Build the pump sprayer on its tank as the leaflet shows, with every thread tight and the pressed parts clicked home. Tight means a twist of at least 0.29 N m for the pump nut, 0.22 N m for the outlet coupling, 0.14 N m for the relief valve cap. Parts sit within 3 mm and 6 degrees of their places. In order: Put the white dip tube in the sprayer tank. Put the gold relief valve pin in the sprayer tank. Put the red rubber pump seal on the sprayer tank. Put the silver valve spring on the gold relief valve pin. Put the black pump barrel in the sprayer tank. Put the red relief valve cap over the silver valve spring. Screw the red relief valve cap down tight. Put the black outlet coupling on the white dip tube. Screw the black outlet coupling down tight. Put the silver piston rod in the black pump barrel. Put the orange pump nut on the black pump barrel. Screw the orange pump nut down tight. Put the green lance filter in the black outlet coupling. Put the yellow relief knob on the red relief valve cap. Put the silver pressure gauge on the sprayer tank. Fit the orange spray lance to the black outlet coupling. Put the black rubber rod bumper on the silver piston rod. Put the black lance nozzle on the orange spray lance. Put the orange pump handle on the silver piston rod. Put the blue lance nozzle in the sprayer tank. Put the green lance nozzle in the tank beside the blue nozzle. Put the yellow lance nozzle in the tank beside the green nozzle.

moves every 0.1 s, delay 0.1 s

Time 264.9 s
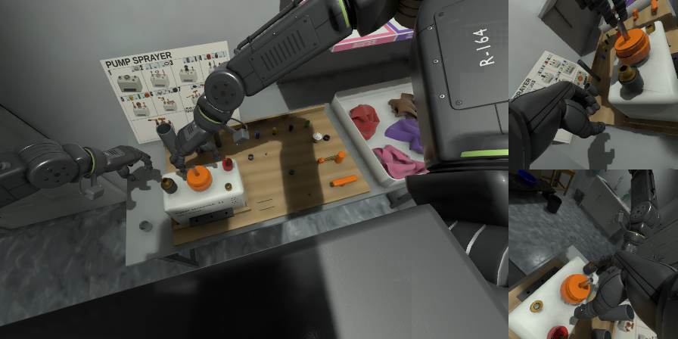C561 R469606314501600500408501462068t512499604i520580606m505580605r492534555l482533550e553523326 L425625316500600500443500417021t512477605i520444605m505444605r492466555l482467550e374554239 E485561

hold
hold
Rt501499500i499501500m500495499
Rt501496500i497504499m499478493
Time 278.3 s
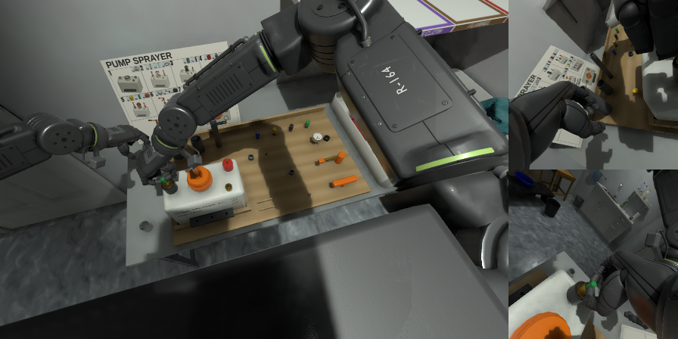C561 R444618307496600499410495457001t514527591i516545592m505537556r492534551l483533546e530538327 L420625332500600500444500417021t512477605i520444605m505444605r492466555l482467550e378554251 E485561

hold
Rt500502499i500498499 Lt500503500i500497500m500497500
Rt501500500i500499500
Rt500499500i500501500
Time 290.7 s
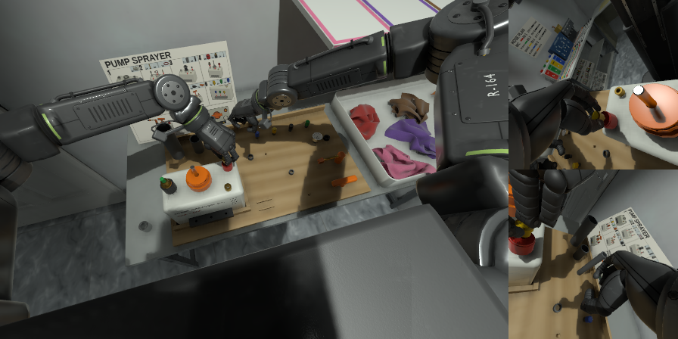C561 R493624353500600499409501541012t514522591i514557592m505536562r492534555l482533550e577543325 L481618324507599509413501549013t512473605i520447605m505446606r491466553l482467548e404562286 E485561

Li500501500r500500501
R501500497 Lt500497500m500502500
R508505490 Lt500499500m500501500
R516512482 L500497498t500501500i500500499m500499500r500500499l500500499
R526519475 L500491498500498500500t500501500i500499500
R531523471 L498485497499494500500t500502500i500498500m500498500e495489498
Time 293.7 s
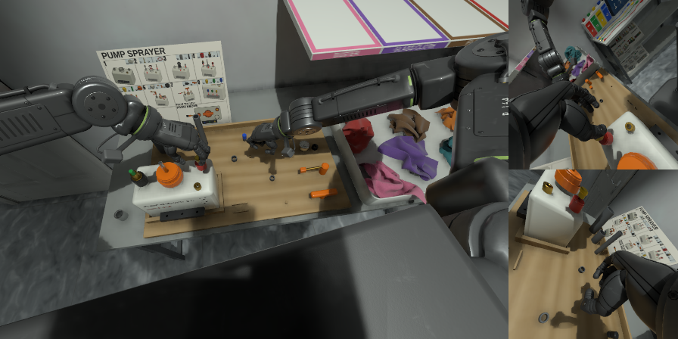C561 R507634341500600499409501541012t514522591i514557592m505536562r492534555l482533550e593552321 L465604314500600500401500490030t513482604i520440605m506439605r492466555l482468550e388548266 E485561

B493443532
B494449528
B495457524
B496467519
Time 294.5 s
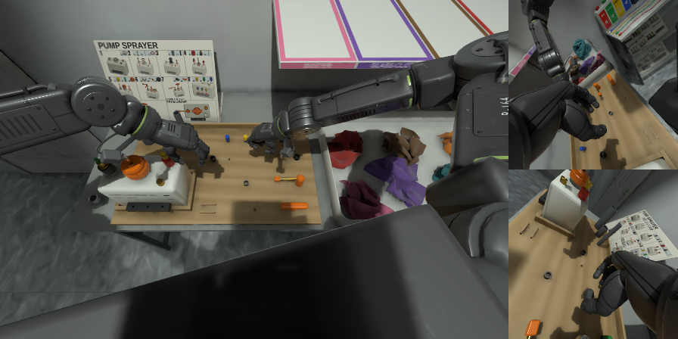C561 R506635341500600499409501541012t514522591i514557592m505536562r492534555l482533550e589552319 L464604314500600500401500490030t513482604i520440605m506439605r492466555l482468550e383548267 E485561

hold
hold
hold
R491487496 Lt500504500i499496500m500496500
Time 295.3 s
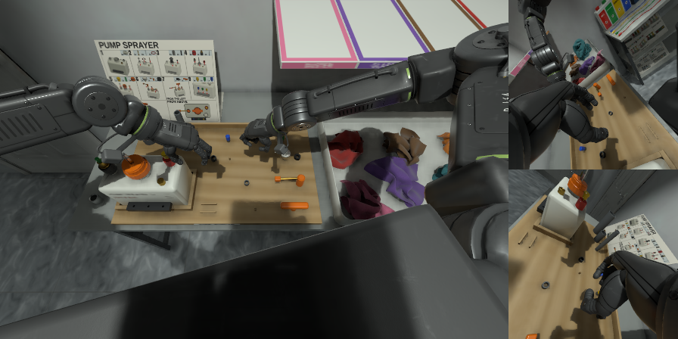C561 R499625338500600499409501541012t514522591i514557592m505536562r492534555l482533550e586548322 L465604314500600500401500490047t513490604i520431605m506431605r492466555l482468550e385548267 E485561

R456446485e468469512
R456445496
R455446508501500501500
R455448521
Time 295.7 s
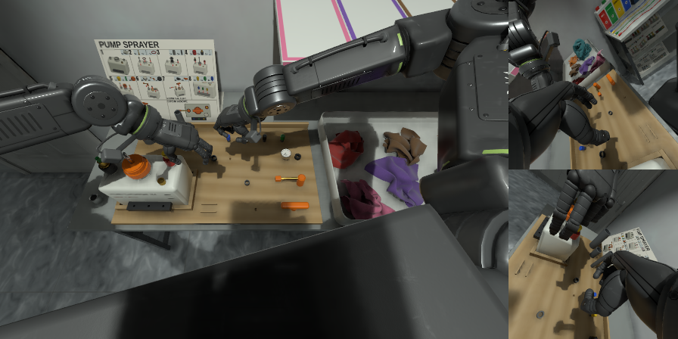C561 R483606335501600499409501541012t514522591i514557592m505536562r492534555l482533550e574536326 L465604314500600500401500490050t513492604i520430605m506430605r492466555l482468550e385548267 E485561

R456450531 L502501500
R458452536 L512509506500498500500
R461455537 L525518514500495500500
R467462530e466490502 L539526523500491500500
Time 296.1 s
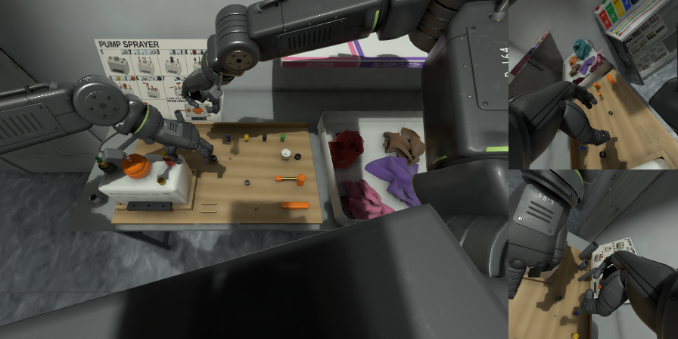C561 R468589345500600500409501541012t514522591i514557592m505536562r492534555l482533550e561530327 L467606315500600500401500489050t513492604i520430605m506430605r492466555l482468550e388549271 E485561

R475470521 L549531530500488500500
R486481511 L556534533501486500500
R495491504 L559535534501485500500e553513544
L559534534502484500500e557514540
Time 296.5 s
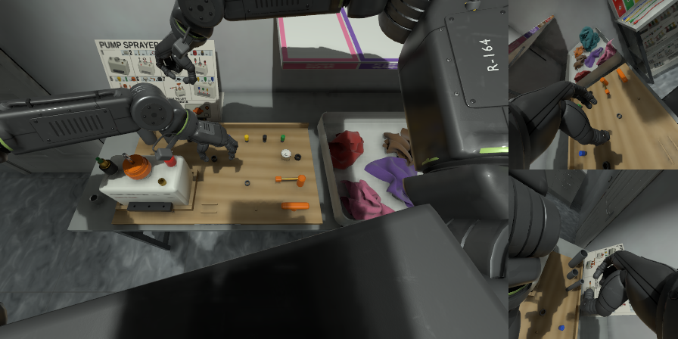C561 R459580352500600499409500541012t514522591i514557592m505536562r492534555l482533550e554528327 L483617326499600499403499475050t513492604i519430605m506430605r492466555l482468550e403554286 E485561

L558533533502483500500e558516534
L557534533502481500500e560521528
L556535533502481499500e563525523
L556534532502480499500
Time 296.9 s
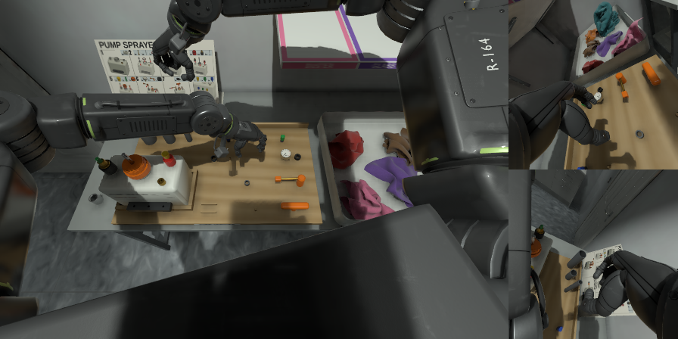C561 R459579352500600500409500541012t514522591i514557592m505536562r492534555l482533550e553528327 L505631340499600499412498453050t513492604i520430605m506430605r492466555l482468550e423560297 E485561

L555534531502480499500e566537509
L554536530502479500500e567548498
L550539529502479500500e570555488
L538538523502481500500e563549483
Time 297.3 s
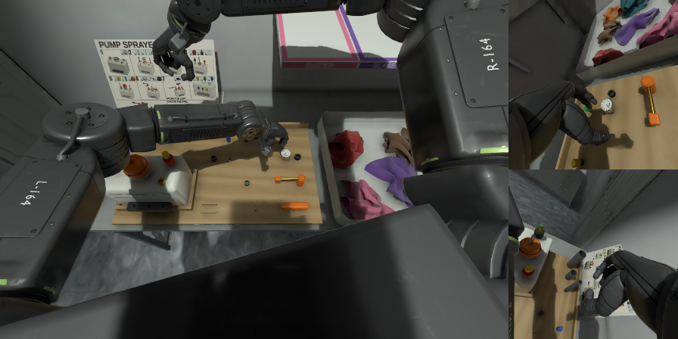C561 R459579352500600500409500541012t514522591i514557592m505536562r492534555l482533550e553528327 L524644351499600499425499433050t513492604i520430605m506429605r492466555l482468550e447575298 E485561

L525534515502484500500e551537482
L513522507502490500500e531521487
Le515510493
hold
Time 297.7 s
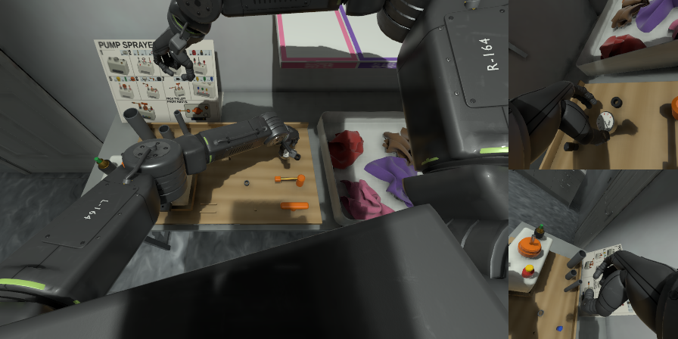C561 R459579352500600500409500541012t514522591i514557592m505536562r492534555l482533550e553528327 L530653355499600499436499423050t513492604i520430605m506429605r492466555l482468550e460584293 E485561

hold
hold
hold
hold
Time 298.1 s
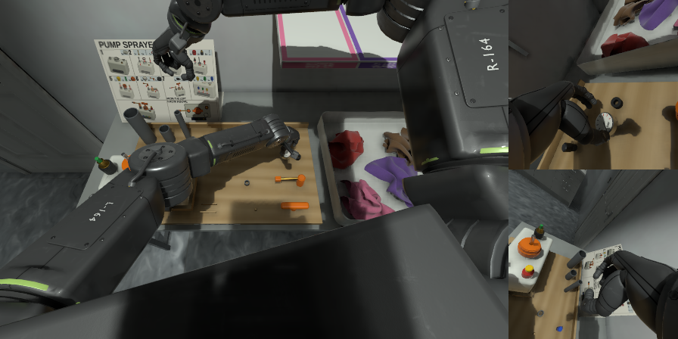C561 R459579352500600500409500541012t514522591i514557592m505536562r492534555l482533550e553528327 L531653355500600500436500423050t513492604i520430605m506429605r492466555l482468550e460584293 E485561

L499499497
hold
hold
hold
hold
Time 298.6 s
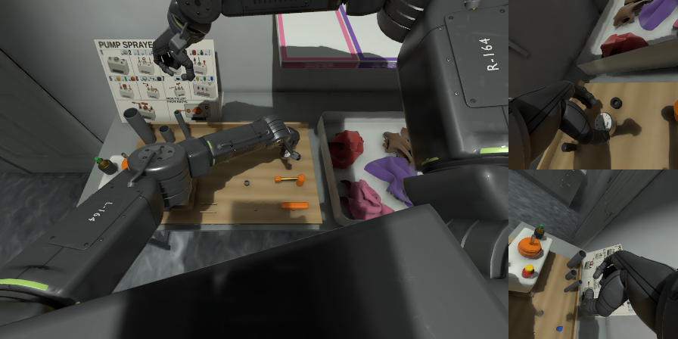C561 R459579352500600500409500541012t514522591i514557592m505536562r492534555l482533550e553528327 L530653355500600500436500423050t513492604i520430605m506429605r492466555l482468550e460584293 E485561

L497504497
L495510495e499513493
L495515495e503518489
L496517496e507518488
L498512498500499500500e508511492
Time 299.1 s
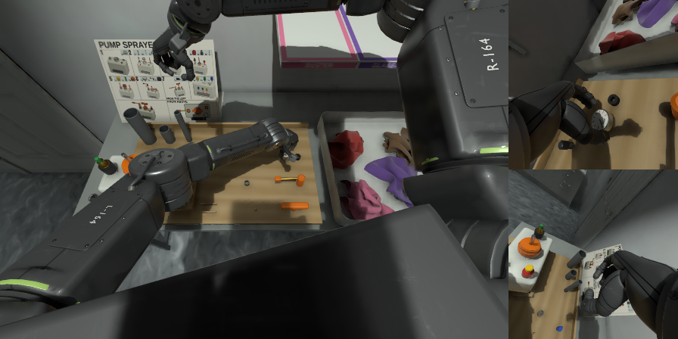C561 R459579352500600500409500541012t514522591i514557592m505536562r492534555l482533550e553528327 L529657354500600500436500423050t513492604i520430605m506429605r492466555l482468550e460589290 E485561

L499506498
hold
hold
hold
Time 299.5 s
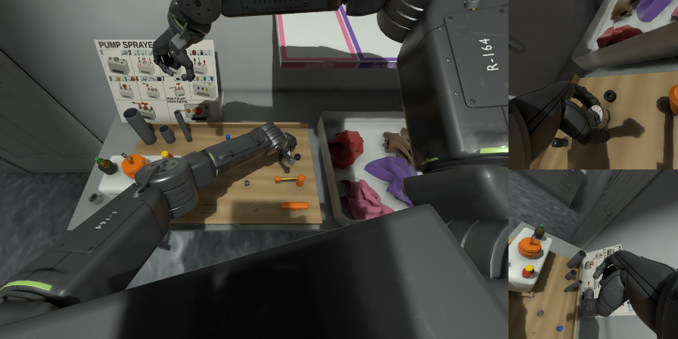C561 R459579352500600500409500541012t514522591i514557592m505536562r492534555l482533550e553528327 L529659354499600500436499423050t513492604i520430605m506429605r492466555l482468550e461591290 E485561

Lt500494500i500505500m500505500
hold
Lm500505500
Lt500496500i500505500m500505500
Lt500496500i500505500m500505500
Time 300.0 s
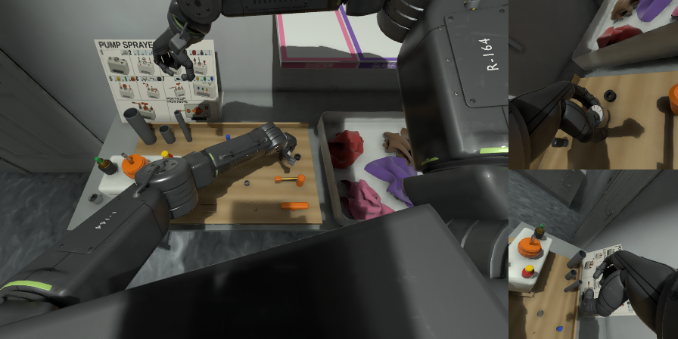C561 R459579352500600500409500541012t514522591i514557592m505536562r492534555l482533550e553528327 L529659354499600500436499423039t513487604i519434605m505435605r492466555l482468550e461591290 E485561

Li500505500m500505500
Lt499500500i500505500m500505500
Lt500496499i500502499m500502499
Lt501487498i500505499m500505498r500500498l500499499
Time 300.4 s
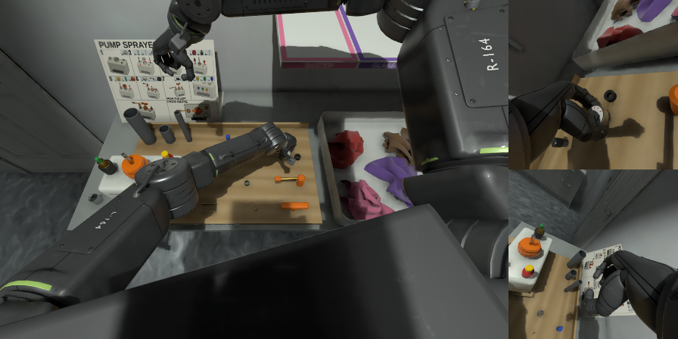C561 R459579352500600500409500541012t514522591i514557592m505536562r492534555l482533550e553528327 L529659354499600500436499423034t513486605i520439606m505439606r492466555l482468550e461591290 E485561

Lt502479495i499508498m499508497l501500498
L499496498t502478495i499509498m499509497r500500497
L499491498i499511498m500511497l501500498
L499485498m500511497r500500498l501500498
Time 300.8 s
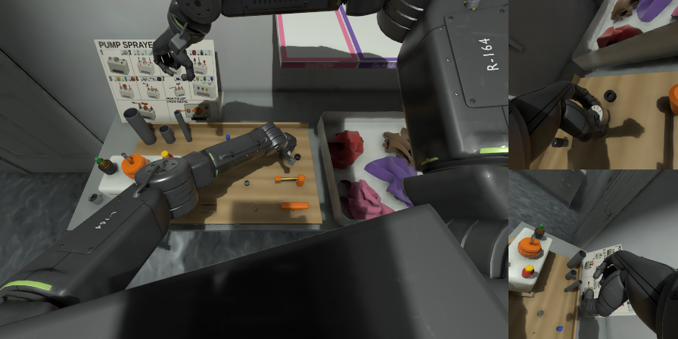C561 R459579352500600500409500541012t514522591i514557592m505536562r492534555l482533550e553528327 L529659354499600500436499423031t513483604i520439605m505439605r492466553l483467548e460590290 E485561

L499481498r500500498
L499483498r500500498l500500498
hold
Lr500500498l500500498
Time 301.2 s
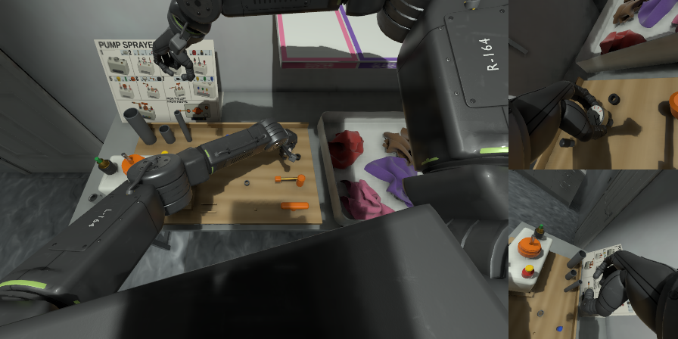C561 R459579352500600500409500541012t514522591i514557592m505536562r492534555l482533550e553528327 L529653354499600500436500423031t513483604i520440605m505439605r492466551l483467546e458589291 E485561

hold
hold
L493491496t501479494r500499498l500499499
L484482492
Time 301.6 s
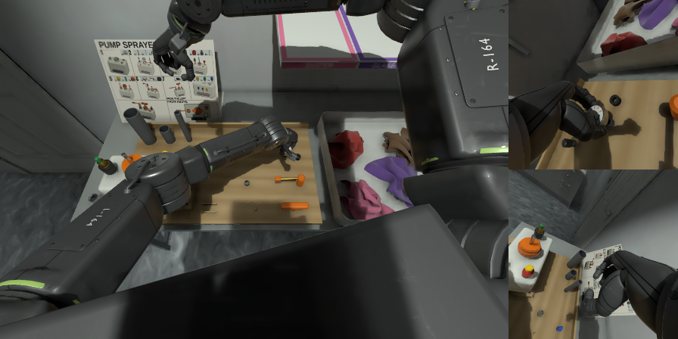C561 R459579352500600500409500541012t514522591i514557592m505536562r492534555l482533550e553528327 L529652354499600500436499423031t513483604i520440605m505439605r492466549l482467544e457589291 E485561

L470474486
L458471480
L450470476e435491497
L447470474
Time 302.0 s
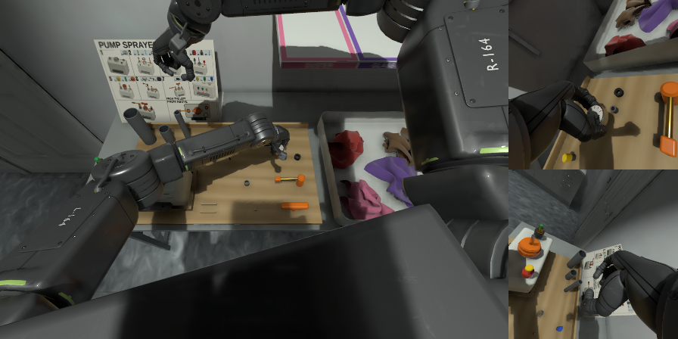C561 R459579352500600500409500541012t514522591i514557592m505536562r492534555l482533550e553528327 L516643348500600501437500423031t513483604i520439605m505439605r492465548l482466543e438587291 E485561

L445472474499501500500
L445475473
L444477474499501500500
L444477474e443483476
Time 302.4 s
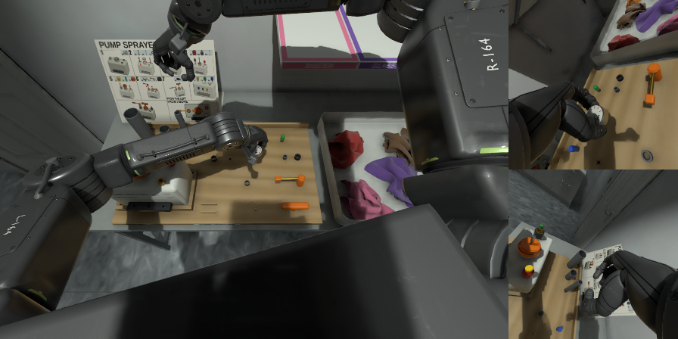C561 R459579352500600500409500541012t514522591i514557592m505536562r492534555l482533550e553528327 L498634339500600501436501423031t513483604i520439605m505439605r492465548l482466543e416584286 E485561

L444478474e446481473
L444479474e449480470
L445480475e452480466
L445481475e454479462
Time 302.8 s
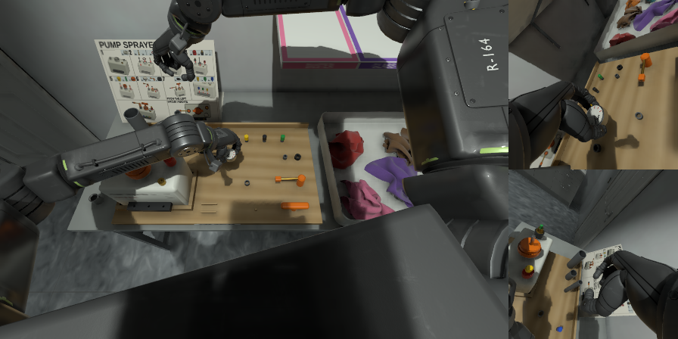C561 R459579352500600500409500541012t514522591i514557592m505536562r492534555l482533550e553528327 L478627331500600501436501423031t513483604i520439605m505439605r492465548l482466543e398577275 E485561

L445482475t503480495i498512497r500499499l500499500
L444484474
L444485473
L445486472
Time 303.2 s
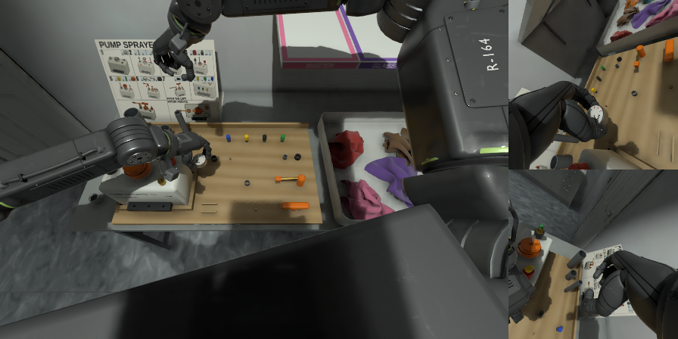C561 R459579353500600500409500541012t514522591i514557592m505536562r492534555l482533550e554528327 L459621322500600501436501423031t514483604i520440605m505440605r492465547l482465543e384570259 E485561

L446489473
L449493475500501500500
L461500481
L475506488
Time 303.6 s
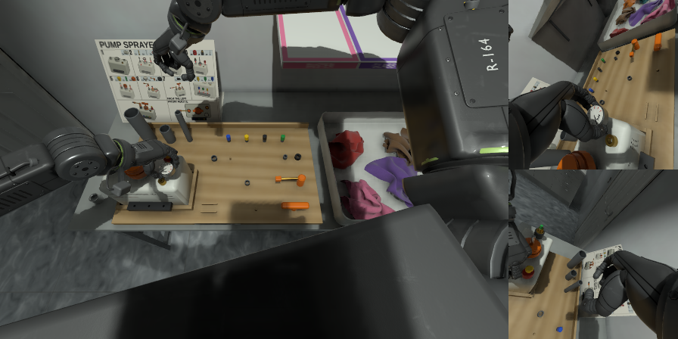C561 R459579353500600500409500541012t514522591i514557592m505536562r492534555l482533550e554528328 L440619313500600501435501424031t514483604i520440605m505440605r492464547l482465543e376564242 E485561

L489507494499500500500t501479494i498511497r499499500
hold
hold
L501499499
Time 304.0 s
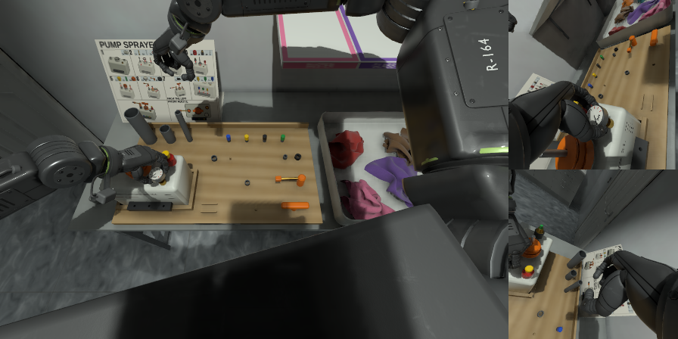C561 R459579353500600500409500541012t514522591i514557592m505536562r492534555l482533550e554528327 L438620312501600500435501424031t514483604i519440605m505440605r491464547l482465543e375563239 E485561

hold
hold
Lt500479495m501510497
L502499500
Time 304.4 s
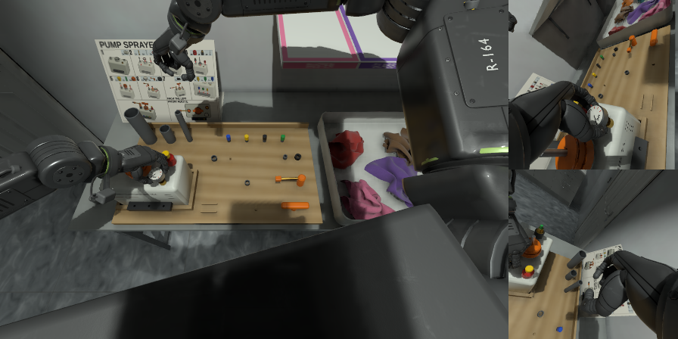C561 R459579353500600500409500541012t514522591i514557592m505536562r492534555l482533550e554528327 L438620312500600500435500424031t514483604i519440605m505440605r491464547l482465543e375563239 E485561

L503500500
hold
hold
hold
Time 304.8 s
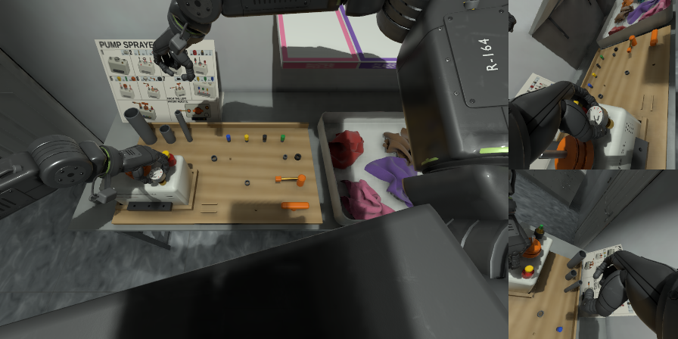C561 R459579353500600500409500541012t514522591i514557592m505536562r492534555l482533550e554528327 L438620313500600500435500424031t512483605i519440605m506440605r491464547l482465543e376564239 E485561

L500500499500500502500
L500501498500500503500
L500501498
hold
L501500499
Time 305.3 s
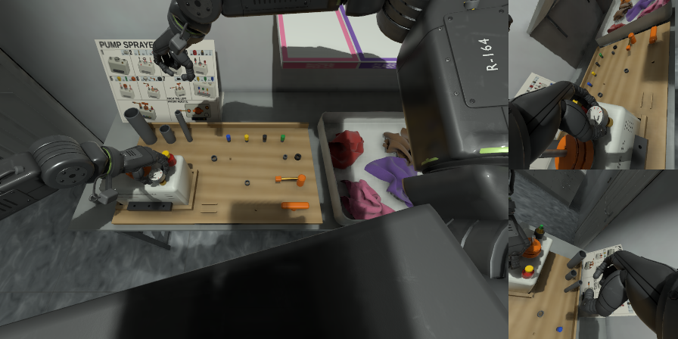C561 R459579353500600500409500541012t514522591i514557592m505536562r492534555l482533550e554528327 L438621312498600500435499424031t512483605i519440605m506440605r491464547l482465543e376564239 E485561

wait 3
L501500499500500501500
L501502499
L501505499
L501507499
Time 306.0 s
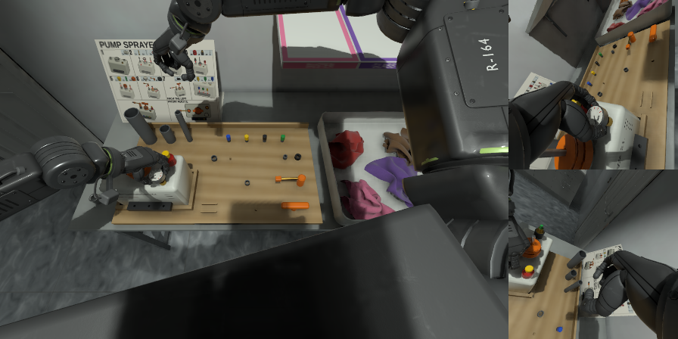C561 R459579353500600500409500541012t514522591i514557592m505536562r492534555l482533550e554528327 L438622312497600500435498424031t512483605i519440605m506440605r491464547l482465543e376564239 E485561

L501508499t503478494
L501508499
L502508499
L502506499
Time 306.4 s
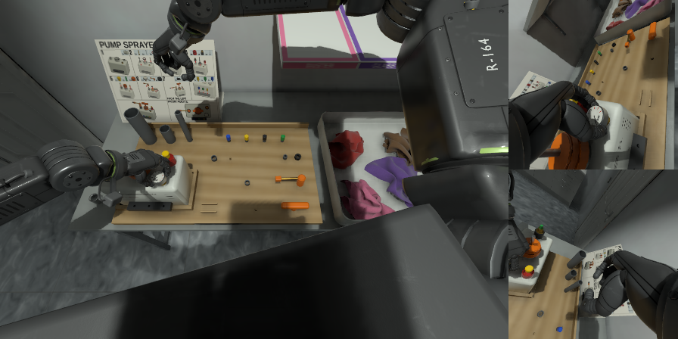C561 R459579353500600500409500541012t514522591i514557592m505536562r492534555l482533550e554528327 L438625312497600500435498424031t513483605i519440605m506440605r491464547l482465543e376565240 E485561

hold
hold
L501503499500500500500
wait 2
L501502498t502481495i499508498m500508497l500500499
L501501498t501486497i499506499m500506498
L501500499t501490498i499505499m500504499
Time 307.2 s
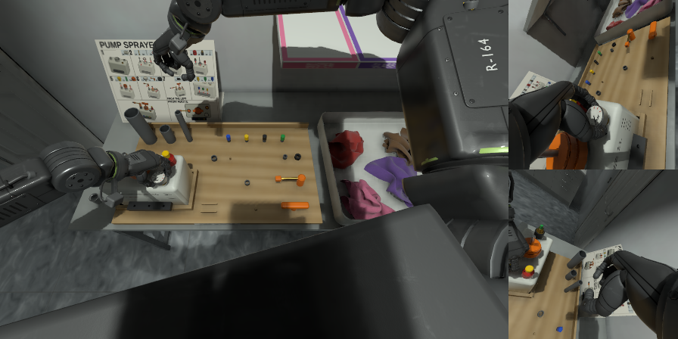C561 R459579353500600500409500541012t514522591i514557592m505536562r492534555l482533550e553528328 L438625312497600501435499424031t513483604i519440605m506439605r491464547l481465543e376565240 E485561

Lt501492499i499504500
L501498499t501494500i500503500m500503500r500500501l501500501
L501497499t501495500i500502500m500502500r500501502l501500502
L501496499t501496500l501501503
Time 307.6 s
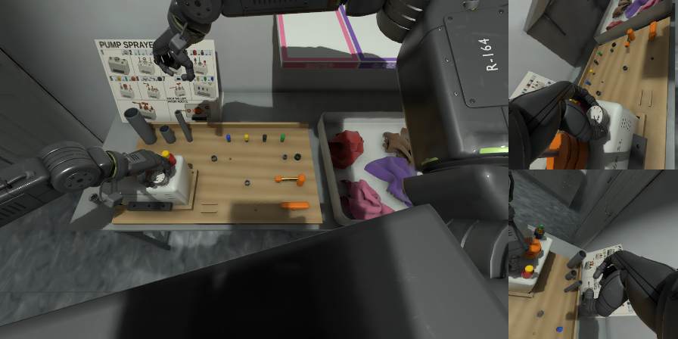C561 R459579353500600500409500541012t514522591i514557592m505536562r492534555l482533550e554528327 L438625312497600500435499424033t513484605i520439606m505439606r491464548l482465544e376565239 E485561

L501495499m500502499r500501503
L501495499t500497499l500501502
Lr500501502l500500502
Li500502499r500501502l500500502
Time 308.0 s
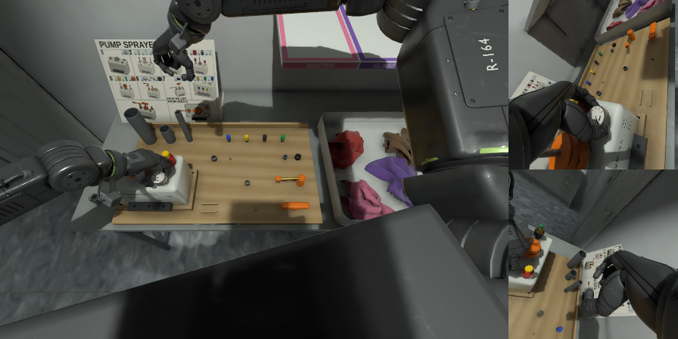C561 R459579353500600500409500541012t514522591i514557592m505536562r492534555l482533550e554528327 L438624312497600500435498424034t514485605i520439605m505438605r491466551l482466547e376565239 E485561

Lt499497500i500502500
Lm500502500
Lt500498500i500501500m500501500r500500501
Lt500499500r500500499
Lt500501500i500500499m500500499r500500499
Li500499500m500499500
Lt500502500i500498500m500498500
Lt500503500i500497500m500497500
Lt500506500i500494500m500493500r500500501
L501499499t500504500i500494500r500500502l500500501
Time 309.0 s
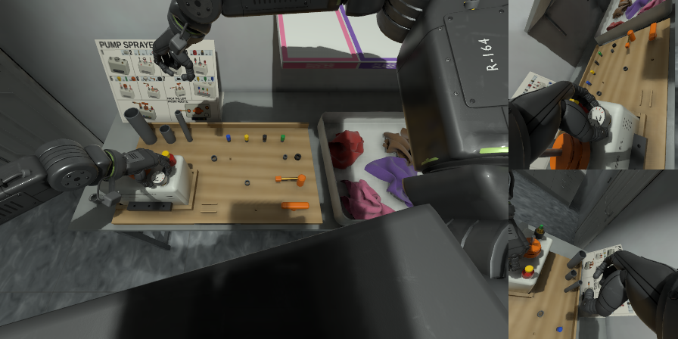C561 R459579353500600500409500541012t514522591i514557592m505536562r492534555l482533550e554528327 L438623312497600500435499424041t513488605i520435605m505434606r491466552l482466547e376565239 E485561

hold
Lr500500502l500500501
L502497499t499500500r500500502l500500501
L505489499500499500500e500495504
L511482499500498500500e500493507
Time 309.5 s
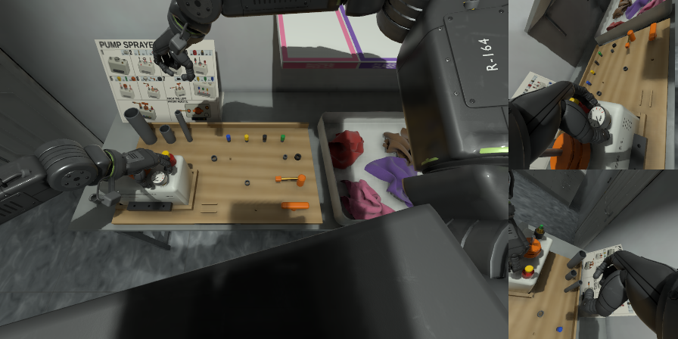C561 R459579353500600500409500541012t514522591i514557592m505536562r492534555l482533550e554528327 L438623312497600500435499424048t513491605i520430605m505430606r491466555l482466549e376564239 E485561

L530484502500496500500
L551493506500494500500
L567503508500493500500
L572510509500492500500
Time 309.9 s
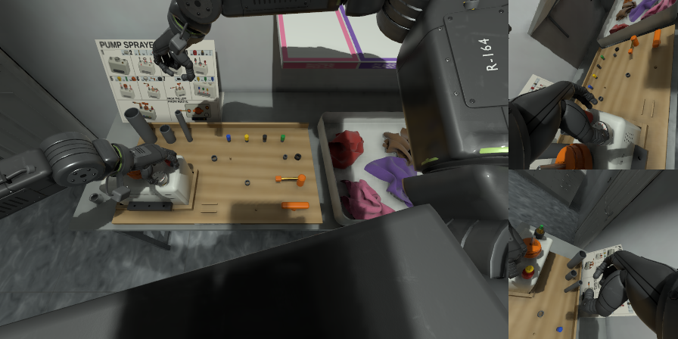C561 R459579353500600500409500541012t514522591i514557592m505536562r492534555l482533550e554528328 L449619314497600500439498420048t512491605i520430605m505430606r491466555l481466549e380567251 E485561

L573514510501492499500
L572515511501492499500e549534556
L573516510501493499500e555532552
L572517509501494499500e560530546
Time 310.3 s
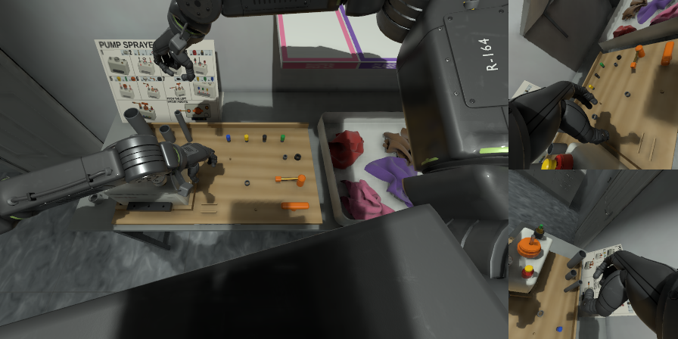C561 R459579353500600500409500541012t514522591i514557592m505536562r492534555l482533550e553528327 L474624318498600499447498415048t512491605i520430605m505430606r491466555l481466549e395579271 E485561

L572519509501494500500e564529539
L572521510501493500500e567520537
L572522510501493500500e569513534
L572522509501493499500e570511527
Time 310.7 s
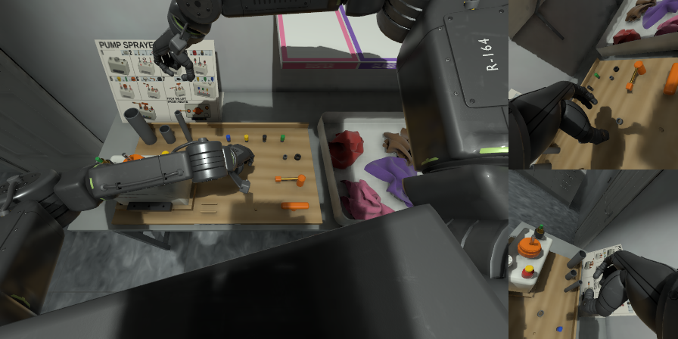C561 R459579353500600500409500541012t514522591i514557592m505536562r492534555l482533550e553528327 L499631322498600499455499411048t512491605i520430605m505430606r491466555l481466549e418587285 E485561

L571523509501494499500
L569525510501494499500
L567528510500493499500
L562530509500493499500
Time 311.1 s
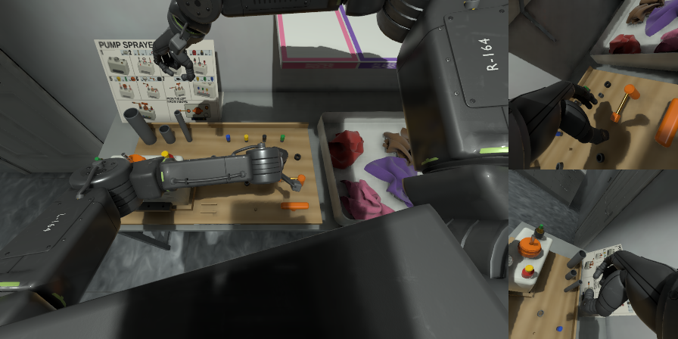C561 R459579352500600500409500541012t514522591i514557592m505536562r492534555l482533550e553528327 L524639325499600499462499408048t512491605i520430605m505430606r491466555l481466549e444592289 E485561

L549529506501494499500
L534526504502495499500e543514485
L518518502e525511488
L506510500501499500500e511507492
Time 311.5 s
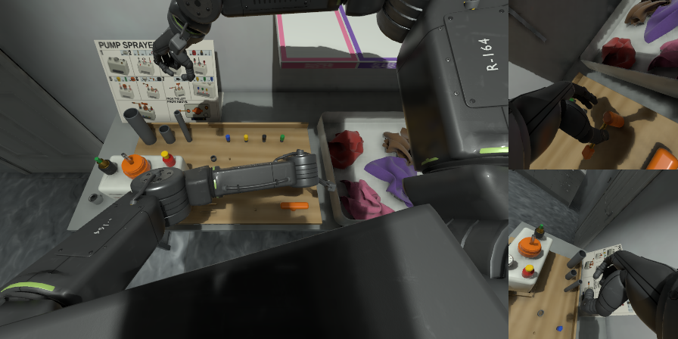C561 R459579353500600500409500541012t514522591i514557592m505536562r492534555l482533550e553528327 L540649328500600499469499405048t512491605i520430605m505430606r491466555l481466549e461597285 E485561

hold
L498501499500500500500
L499500499
L499501499t500498500i500503500m500503500l501501501
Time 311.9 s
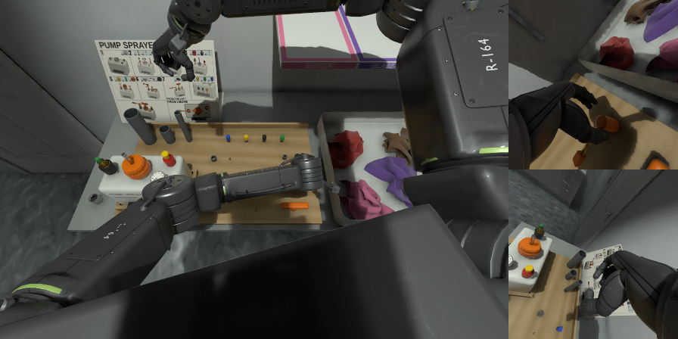C561 R459579353500600500409500541012t514522591i514557592m505536562r492534555l482533550e553528327 L541651328500600500469500405048t512491605i520430605m505430606r491466555l481466549e462598284 E485561

L497507498i500501500m500502500
L495513498t501488498i499506499m500506498r500500499l501500499e498510493
L495518499t500498500i500502500m500502500r500500501l501500500e500514488
L497519499t501490499i499506500m500506499r500500499l500500499
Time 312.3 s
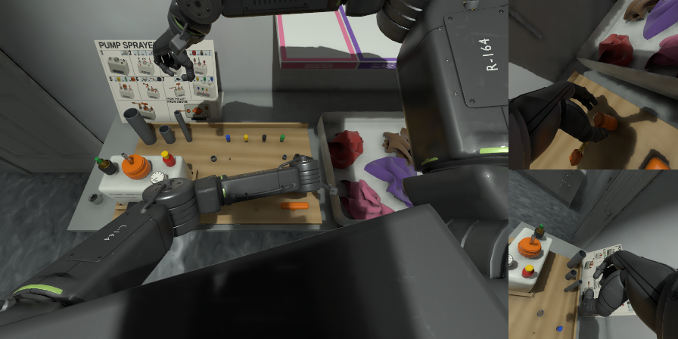C561 R459579353500600500409500541012t514522591i514557592m505536562r492534555l482533550e553528327 L540654328500600499469499405036t513483604i520435605m505435605r491466555l482467549e461600282 E485561

L498514499t500504500i500499500m500499500r500500501l500500501
Li500499500m500499500
hold
hold
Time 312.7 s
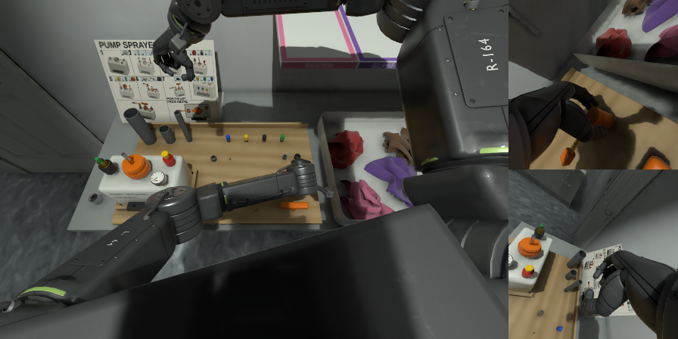C561 R459579353500600500409500541012t514522591i514557592m505536562r492534555l482533550e553528327 L540658328500600500469499405040t513487604i520434605m505434605r491466556l482467550e462602281 E485561

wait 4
L498499499
hold
hold
hold
